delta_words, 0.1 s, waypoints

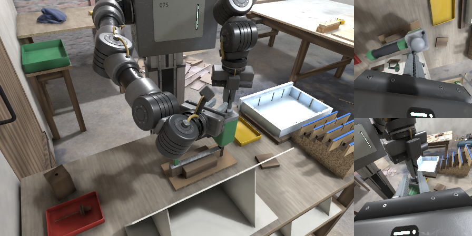R 116 378 545, 55 17 82, 83 0 -56, 24. L 157 420 608, 0 100 0, 100 0 -8, 3. Base. Camera 687, 0 61 79, 100 -1 0

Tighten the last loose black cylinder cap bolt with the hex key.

R down 1 tipaway 0 L right 1 down 1 cw 30 close 3 B500500500
